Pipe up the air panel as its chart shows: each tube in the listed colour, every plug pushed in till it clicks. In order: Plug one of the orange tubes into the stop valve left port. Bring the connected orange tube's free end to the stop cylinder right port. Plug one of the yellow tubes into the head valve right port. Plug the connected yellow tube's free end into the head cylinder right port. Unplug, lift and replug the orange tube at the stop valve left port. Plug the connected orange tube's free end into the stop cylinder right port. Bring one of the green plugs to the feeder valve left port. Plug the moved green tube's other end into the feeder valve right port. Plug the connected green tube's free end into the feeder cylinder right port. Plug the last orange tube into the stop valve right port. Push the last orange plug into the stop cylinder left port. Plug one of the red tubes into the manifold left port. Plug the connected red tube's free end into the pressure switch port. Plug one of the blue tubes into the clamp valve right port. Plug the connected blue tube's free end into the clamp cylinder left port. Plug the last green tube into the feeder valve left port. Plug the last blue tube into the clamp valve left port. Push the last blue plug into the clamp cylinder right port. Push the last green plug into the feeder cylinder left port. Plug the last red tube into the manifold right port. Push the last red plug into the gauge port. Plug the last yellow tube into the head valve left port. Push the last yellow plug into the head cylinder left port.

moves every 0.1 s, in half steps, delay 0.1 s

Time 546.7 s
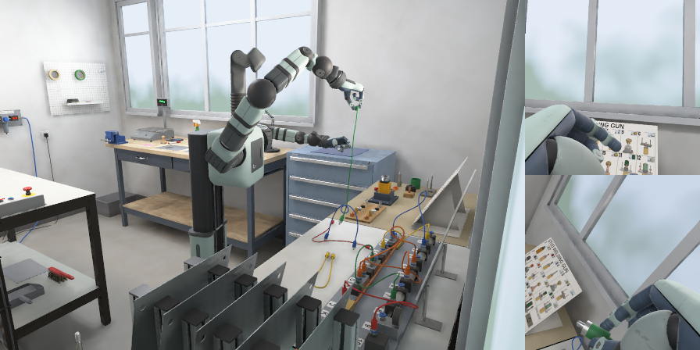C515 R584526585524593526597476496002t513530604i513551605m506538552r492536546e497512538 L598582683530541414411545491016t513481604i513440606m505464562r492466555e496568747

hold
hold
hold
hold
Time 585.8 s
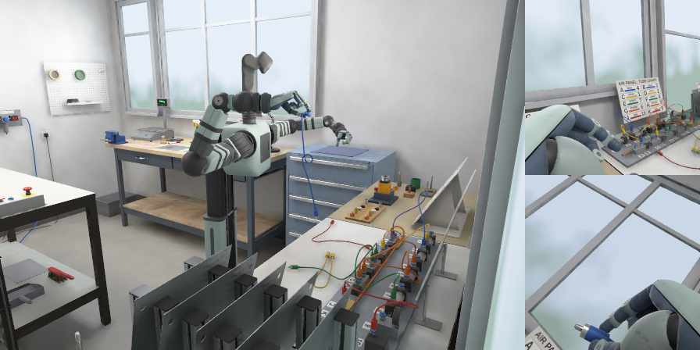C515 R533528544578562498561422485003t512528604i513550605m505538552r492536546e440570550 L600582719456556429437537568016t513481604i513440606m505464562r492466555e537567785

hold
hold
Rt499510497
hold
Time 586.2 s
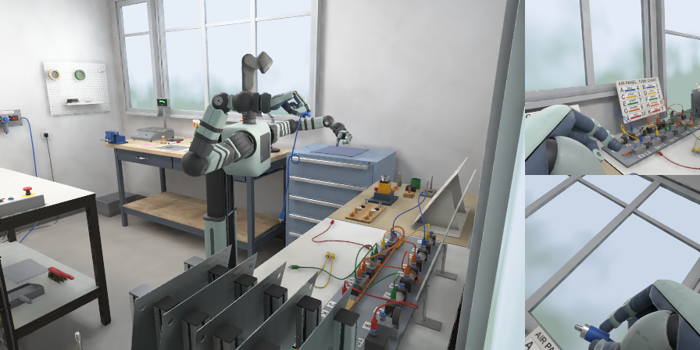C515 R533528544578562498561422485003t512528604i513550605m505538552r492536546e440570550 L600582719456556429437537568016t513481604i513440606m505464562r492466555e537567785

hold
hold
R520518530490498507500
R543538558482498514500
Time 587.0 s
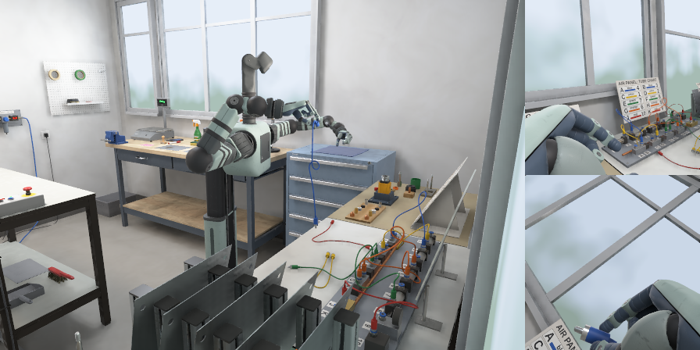C515 R544538558571570489570429498003t510528604i513549605m505538552r492536546e446566548 L600582719456556429437537568016t513481604i513440606m505464562r492466555e537567785

R568566552477496517500t502514495i503486495
R572568540477498517500t502510497i502491497
R577570528477498517500
R578572519475498519500i500491497
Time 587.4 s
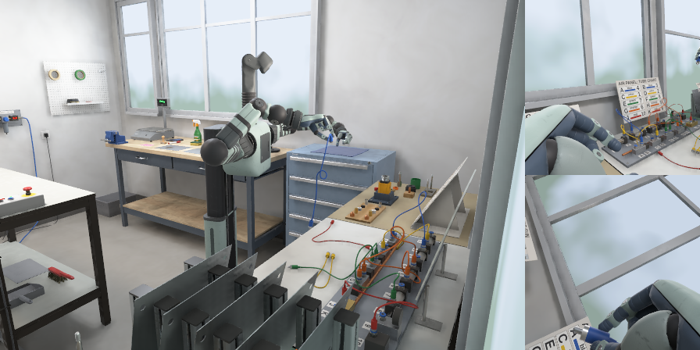C515 R562555570559577475580442513002t511529604i515549605m505538552r492536546e465557544 L600582719456556429437537568016t513481604i513440606m505464562r492466555e537567785

R578574517475498519500
R579572515477498517500t502511496i501490496
R579572515477498517500t502513495i502487495e594500512
R579574515477498517500t502515495i502485494e597506518
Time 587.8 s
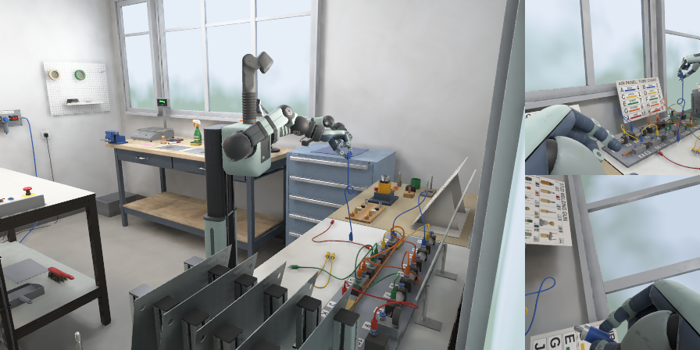C515 R579572573549579462587458524003t511529604i513549605m505538552r492536546e484554546 L600582719456556429437537568016t513481604i513440606m505464562r492466555e537567785

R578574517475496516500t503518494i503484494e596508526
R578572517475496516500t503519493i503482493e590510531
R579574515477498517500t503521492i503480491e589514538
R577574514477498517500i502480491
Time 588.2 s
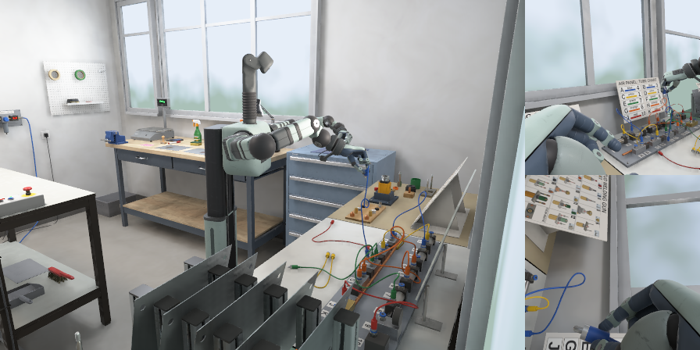C515 R597588576539577449591475532002t511529604i514549606m505538552r492536546e505557552 L600582719456556429437537568016t513481604i513440606m505464562r492466555e537567785

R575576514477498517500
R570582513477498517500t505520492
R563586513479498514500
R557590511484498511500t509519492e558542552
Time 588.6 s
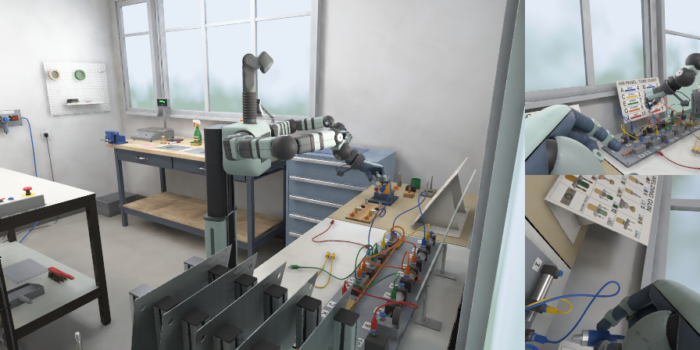C515 R612604579530572438593492536000t508531604i517548605m505538552r492536546e518559561 L600582719456556429437537568016t513481604i513440606m505464562r492466555e537567785

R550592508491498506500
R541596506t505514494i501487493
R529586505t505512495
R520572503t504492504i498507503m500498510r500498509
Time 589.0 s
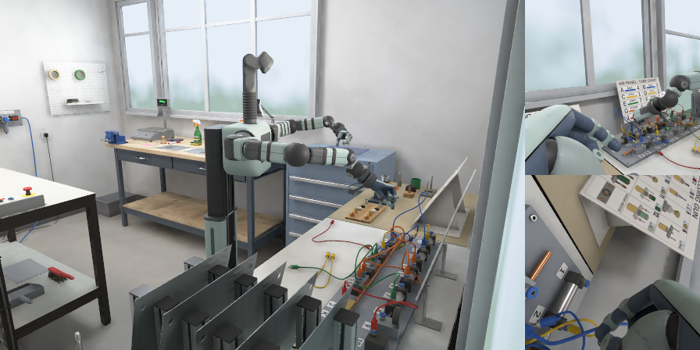C515 R623624581527568432593501537000t509538601i516540602m505538552r492536546e529568571 L600582719456556429437537568016t513481604i513440606m505464562r492466555e537567785

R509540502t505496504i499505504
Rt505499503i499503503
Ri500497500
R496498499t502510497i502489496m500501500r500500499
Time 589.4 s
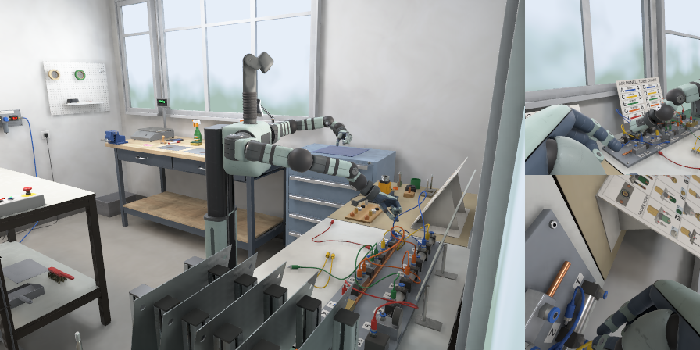C515 R627634582527568432593500537000t512534605i514545606m505536562r492534555e531573575 L600582719456556429437537568016t513481604i513440606m505464562r492466555e537567785

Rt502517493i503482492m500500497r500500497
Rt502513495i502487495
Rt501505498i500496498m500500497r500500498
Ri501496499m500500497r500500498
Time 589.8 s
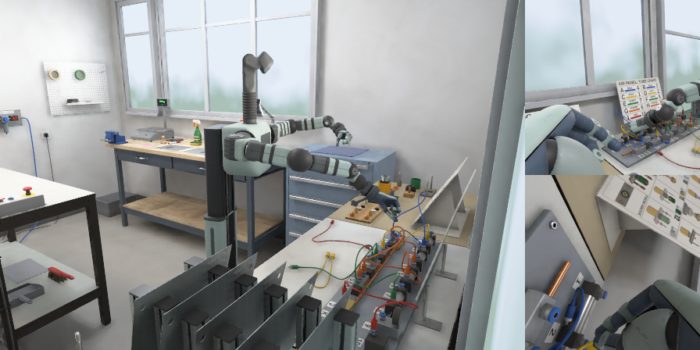C515 R626634582527568432593500537000t511536604i514543605m505536560r492534553e531573575 L600582719456556429437537568016t513481604i513440606m505464562r492466555e537567785

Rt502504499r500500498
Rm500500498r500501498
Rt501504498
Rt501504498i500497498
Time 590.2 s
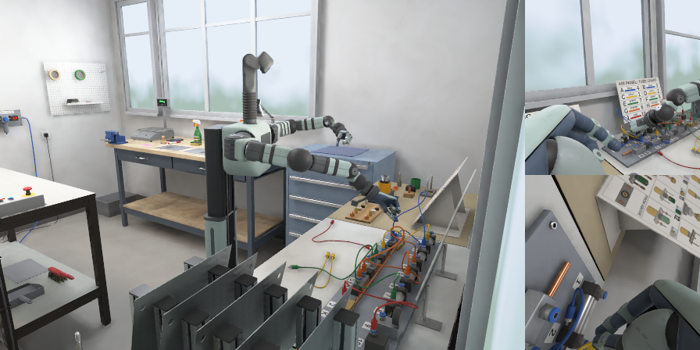C515 R626634582527568432593500537000t512535604i515543606m505536557r492535550e531573575 L600582719456556429437537568016t513481604i513440606m505464562r492466555e537567785

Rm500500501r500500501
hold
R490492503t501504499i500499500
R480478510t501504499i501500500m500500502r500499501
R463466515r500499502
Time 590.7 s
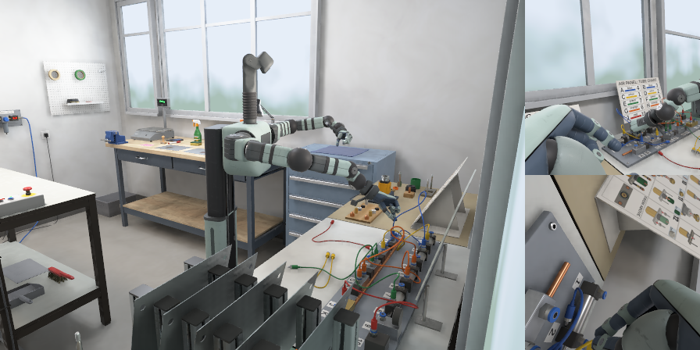C515 R625633583527568432593500537000t511533604i515542605m505536558r492535551e531572574 L600582719456556429437537568016t513481604i513440606m505464562r492466555e537567785

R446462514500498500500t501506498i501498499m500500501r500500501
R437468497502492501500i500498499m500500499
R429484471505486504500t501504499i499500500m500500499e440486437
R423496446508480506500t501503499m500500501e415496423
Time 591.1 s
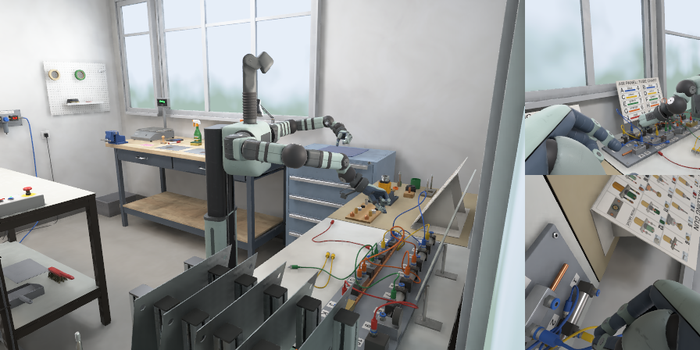C515 R614626584530569434591500541000t511534604i516541605m505536558r492535552e525568567 L600582719456556429437537568016t513481604i513440606m505464562r492466555e537567785

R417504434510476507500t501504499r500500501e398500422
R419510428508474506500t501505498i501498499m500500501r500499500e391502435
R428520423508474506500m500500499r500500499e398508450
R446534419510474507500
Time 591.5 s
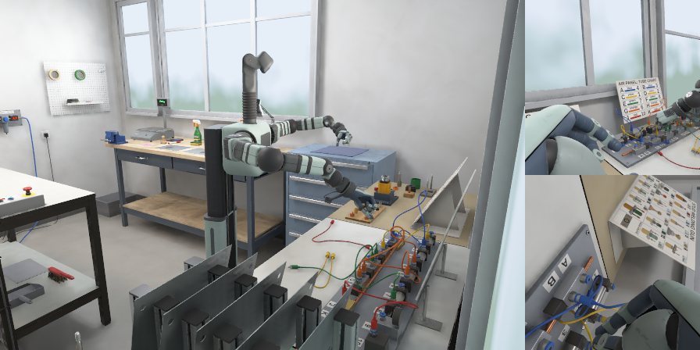C515 R595629568538575446581502559000t511534604i516542605m505536559r492534552e498568548 L600582719456556429437537568016t513481604i513440606m505464562r492466555e537567785

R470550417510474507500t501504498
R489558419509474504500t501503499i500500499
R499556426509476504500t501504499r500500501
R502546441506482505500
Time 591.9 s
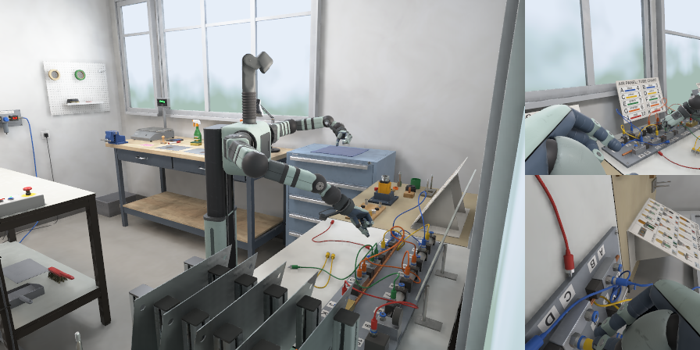C515 R592639553543580458569500572000t511533604i516541605m505536558r492535551e491570546 L600582719456556429437537568016t513481604i513440606m505464562r492466555e537567785

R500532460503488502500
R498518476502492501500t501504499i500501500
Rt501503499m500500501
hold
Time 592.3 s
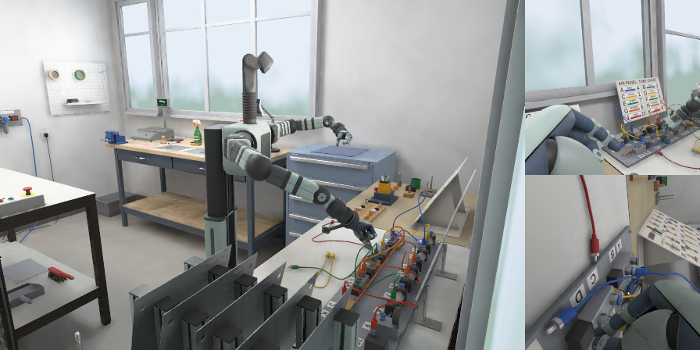C515 R593646545545582464563500578000t511533604i516541605m505536558r492535552e495573547 L600582719456556429437537568016t513481604i513440606m505464562r492466555e537567785

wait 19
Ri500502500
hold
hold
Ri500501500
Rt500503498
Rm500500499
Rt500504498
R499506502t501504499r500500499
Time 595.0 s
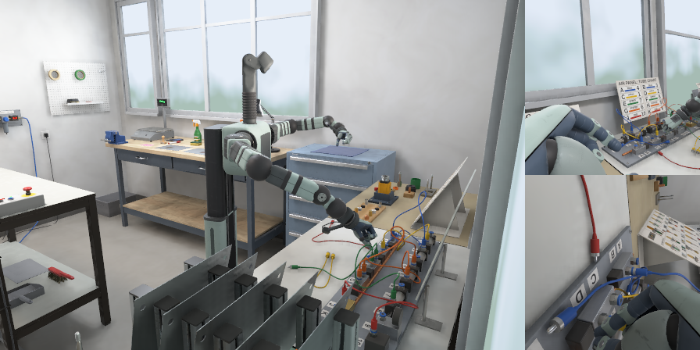C515 R593646545545582464563500578000t511533603i516541605m505536559r492535552e495573547 L600582719456556429437537568016t513481604i513440606m505464562r492466555e537567785

R502522501
R504534501m500500499
R504534501r500500499
R501526498
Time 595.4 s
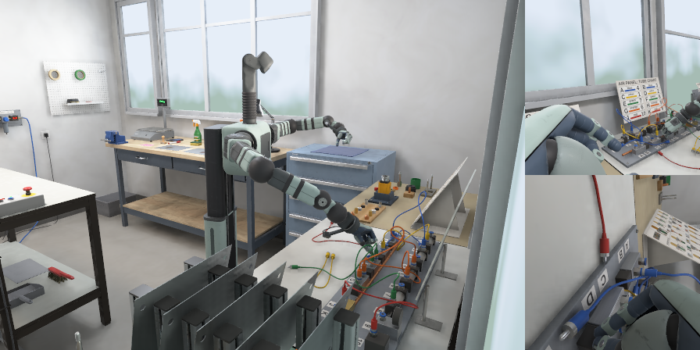C515 R594651545544582464563500578000t511533603i516541605m505536558r492535551e497575548 L600582719456556429437537568016t513481604i513440606m505464562r492466555e537567785

R498518499
R496512502501502498500
R491506508500506500500
R485500513500512500500e486506495
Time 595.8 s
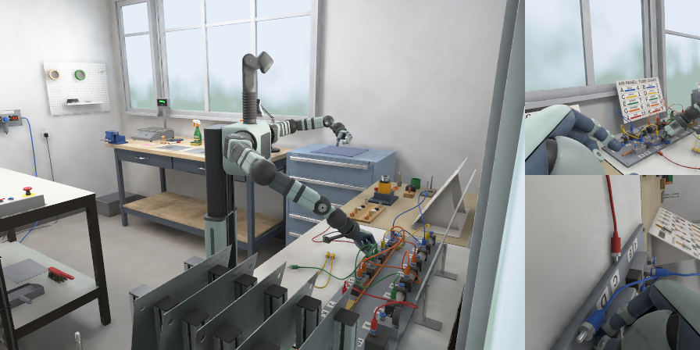C515 R594655545544582463564500577000t511533603i516541605m505536557r492535551e498578549 L600582719456556429437537568016t513481604i513440606m505464562r492466555e537567785

R480498520500516500500e480506493
R476500525500518500500
R478500526500518500500
R481504525500518500500
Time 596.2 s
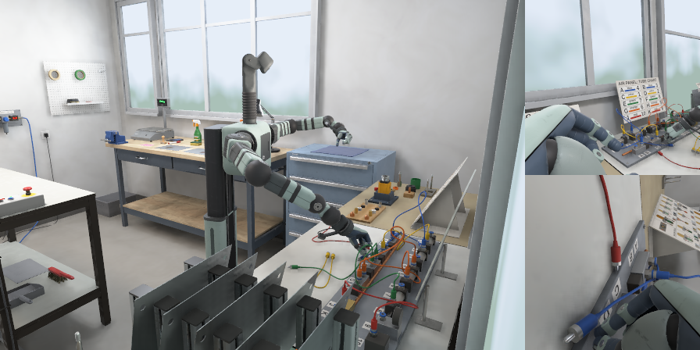C515 R589655550539582458573500569000t511533603i516541605m505536557r492535551e494578548 L600582719456556429437537568016t513481604i513440606m505464562r492466555e537567785

R486510522500516500500
R489514517500514500500
R490510520500516500500i501500500
R486510525502518501500
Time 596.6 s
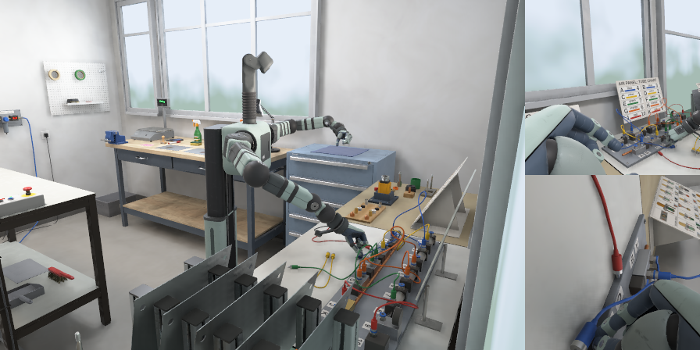C515 R587656554534582453581499559000t511533604i516540605m505536557r492535551e492579547 L600582719456556429437537568016t513481604i513440606m505464562r492466555e537567785

R485512523502518501500i500502500
R488508519500514503500t502506498i500501499
R495496506499508502500t504514495i501493496
R499476494t507521491i503485491m500501498r500501499
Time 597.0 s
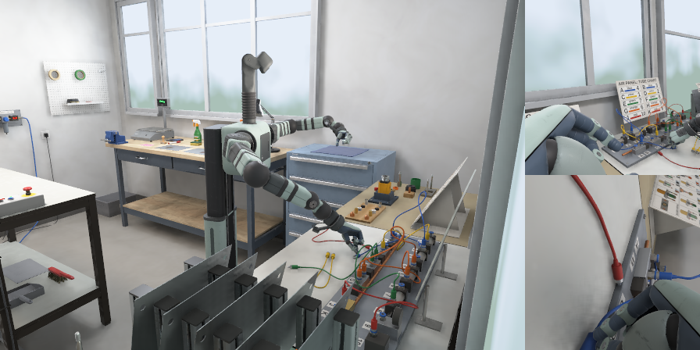C515 R584656559528582450587500549000t508534603i516539604m505536557r492535551e492579547 L600582719456556429437537568016t513481604i513440606m505464562r492466555e537567785

R496450489t506521492i502485491m500500498r500501498
R492440491t505514495i501490494m500500497
R492462494t506513495i502492495m500500498r500501498
Ri502492495m500500498r500501498
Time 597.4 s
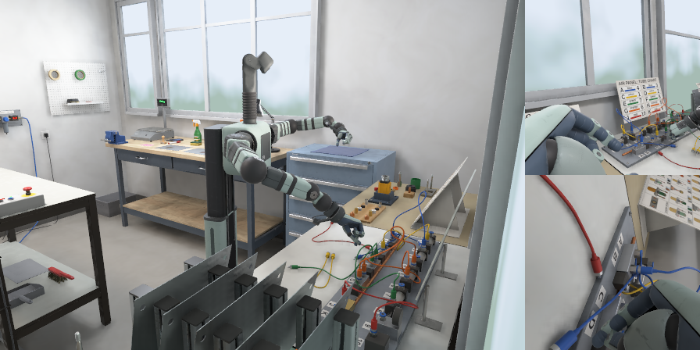C515 R584647557528582449588500548000t508543601i516532601m505537555r492536549e490575546 L600582719456556429437537568016t513481604i513440606m505464562r492466555e537567785

Ri502491495m500501498
R500500500t506512495i502492495r500500499
Rt505504500i501499499m500500498r500501498
Rt504497503i500505501m500500498
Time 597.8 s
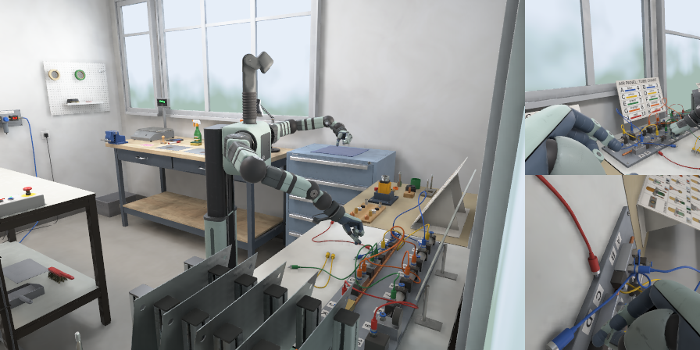C515 R584647557528582450588500548000t508544601i516533601m505538554r492536547e489574546 L600582719456556429437537568016t513481604i513440606m505464562r492466555e537567785

Rt504494503i500508502m500500499r499500500
Rt503485503i498515503m500500503r500498504
Rt503479503i498522504m500498507r500498505
Rt503477502i498523503m500498508r501498508
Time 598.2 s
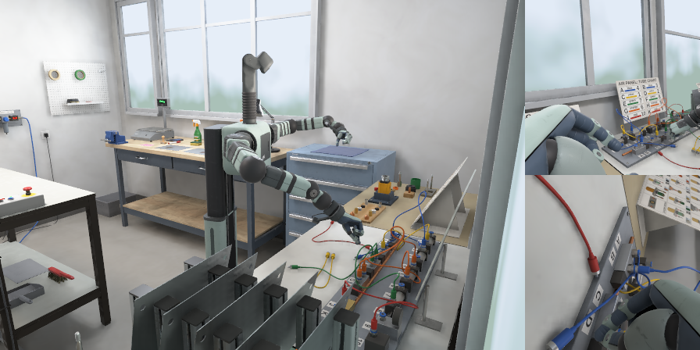C515 R584647557528582449588500548000t508538603i516540602m505538554r491536548e489574546 L600582719456556429437537568016t513481604i513440606m505464562r492466555e537567785

Rm500499507r500498506
Rt501493500i499506500r500499504
hold
Ri499500500
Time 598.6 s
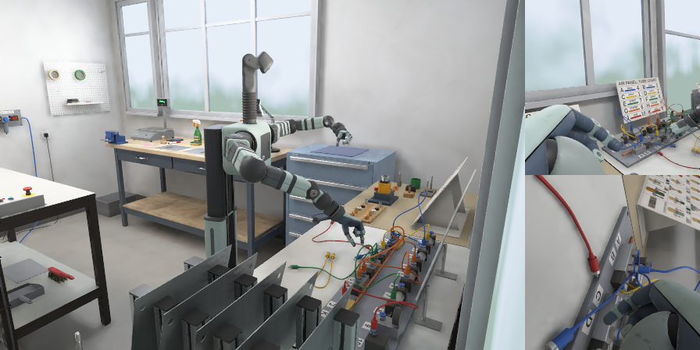C515 R584647557528582450588500548018t511518605i514561605m505536563r492534555e489574546 L600582719456556429437537568016t513481604i513440606m505464562r492466555e537567785

Rt501500500
Rt501501499i498499500
R498490499i499499500e496506499
R497478500e496500499
R493462500
R491444498
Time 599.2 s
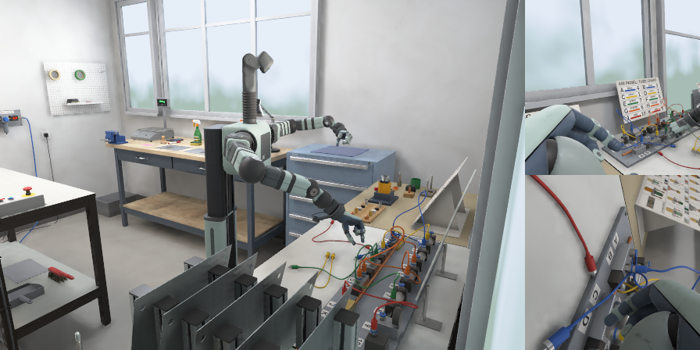C515 R584645557528582450588500548016t512519604i513560605m505536563r492534555e488575546 L600582719456556429437537568016t513481604i513440606m505464562r492466555e537567785

R488438496510502497500
R484444495519506495500
R479450491526510492500
R476456489531510489500
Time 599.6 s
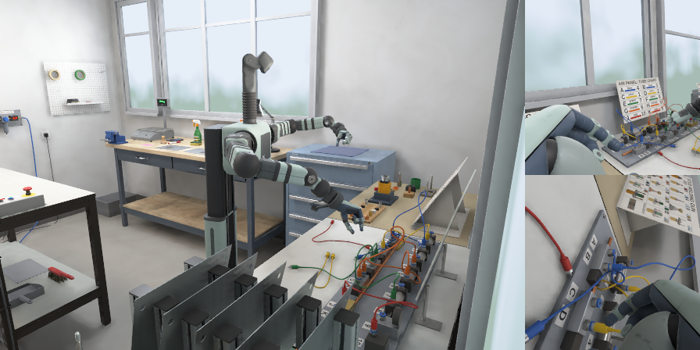C515 R582633556529584455588495546016t512519604i513560605m505536563r492534555e483570544 L600582719456556429437537568016t513481604i513440606m505464562r492466555e537567785

R474460488534510488500
R474460488534510488500
R471460488534510488500
R470460490534512488500
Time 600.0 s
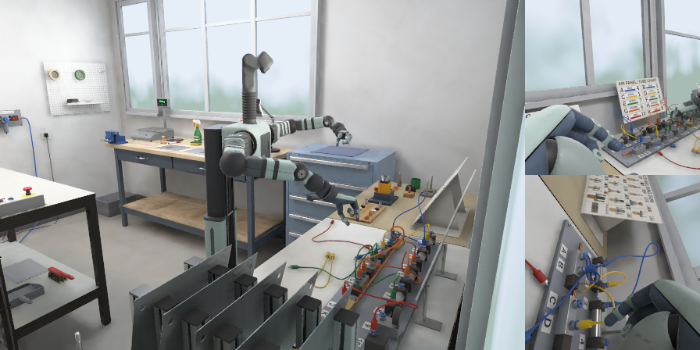C515 R576623554534591477591475534016t512519604i513560605m505536563r492534555e469569543 L600582719456556429437537568016t513481604i513440606m505464562r492466555e537567785

R470462490533512490500
R471462488533510490500
R471462488534510488500
R472462491534510488500
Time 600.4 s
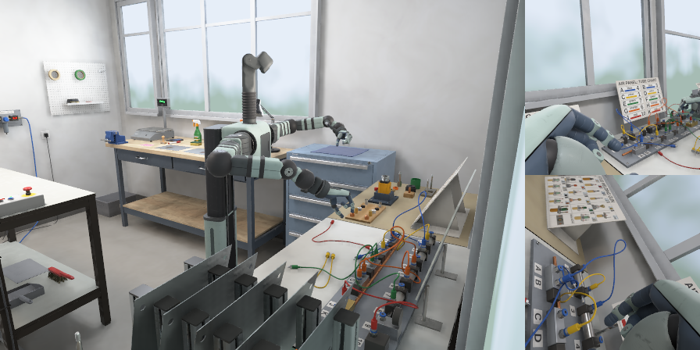C515 R571616553539592494591463520016t512519604i513560605m505536563r492534555e461568544 L600582719456556429437537568016t513481604i513440606m505464562r492466555e537567785

R472464491533510487500
R470464490533510487500
R470464490534510488500
R470464490533512490500
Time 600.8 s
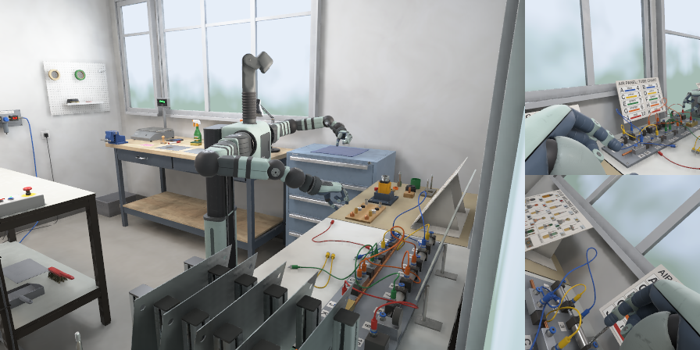C515 R566607551548587513587451502016t512519604i513560605m505536563r492534555e451569546 L600582719456556429437537568016t513481604i513440606m505464562r492466555e537567785

R470464490533512490500
R472462491534510488500
R472464491534510488500
R469466491534510488500
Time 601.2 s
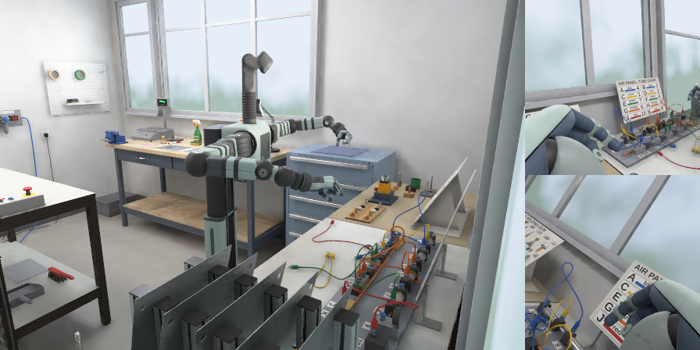C515 R560599550557577530582447481016t512519604i513560605m505536563r492534555e443570549 L600582719456556429437537568016t513481604i513440606m505464562r492466555e537567785

R469464491533510487500e466498515
R470464493533510487500
R470466493533510490500
R472464491533512490500
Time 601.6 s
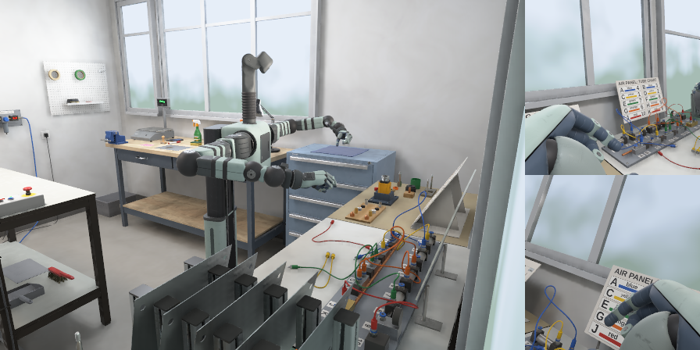C515 R554591548566562543575447461016t512519604i513560605m505536563r492534555e435570553 L600582719456556429437537568016t513481604i513440606m505464562r492466555e537567785

R470466493534512488500
R470468493534510488500
R479476494522506491500
R491488498508502496500
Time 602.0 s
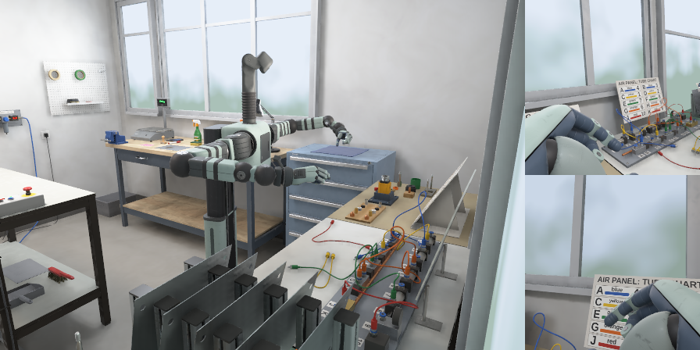C515 R548583547574544551567454442016t512519604i513560605m505536563r492534555e428572557 L600582719456556429437537568016t513481604i513440606m505464562r492466555e537567785

hold
hold
hold
hold
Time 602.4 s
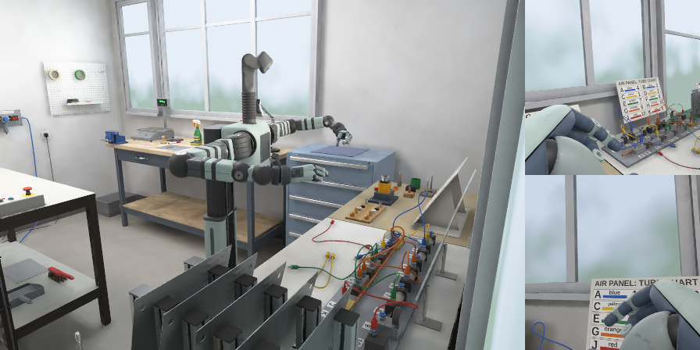C515 R548582547575541551566455440016t512519604i513560605m505536563r492534555e427573558 L600582719456556429437537568016t513481604i513440606m505464562r492466555e537567785

L496498502
L495498504
hold
hold
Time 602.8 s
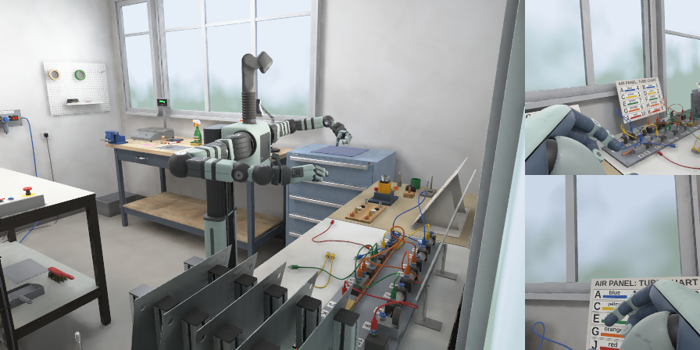C515 R548582547575541551566455440016t512519604i513560605m505536563r492534555e427573558 L600582719456556429437537568016t513481604i513440606m505464562r492466555e537567785

hold
B500496494
B501487479
B501476461
B501467447
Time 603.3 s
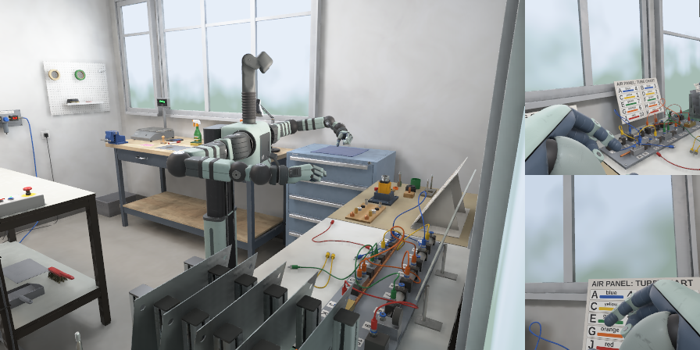C515 R544581544577541549564454438016t512519604i513560605m505536563r492534555e424573556 L601582715455555430438537570016t513481604i513440606m505464562r492466555e539567781

B501462440
B502462439
L496498505 B502466445
B501474458
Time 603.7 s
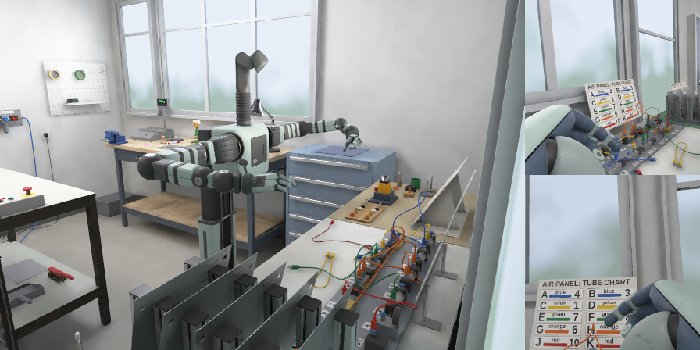C515 R515582516584541536553455428016t512519604i513560605m505536563r492534555e400573552 L600581675443556440452537580016t513481604i513440606m505464562r492466555e552567753

B500484475
B501493488
B503492485
B507482469
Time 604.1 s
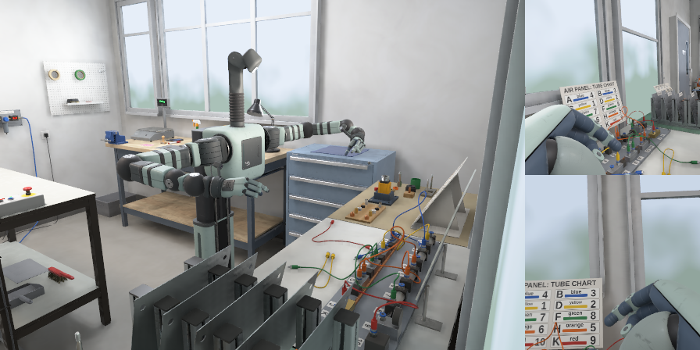C515 R498582505587541528546455424016t512519604i513560605m505536563r492534555e387573551 L597581656438556445459537583016t513481604i513440606m505464562r492466555e557567737

B510471452
B512464442
B512462439
R493500500501500498500 B511465444
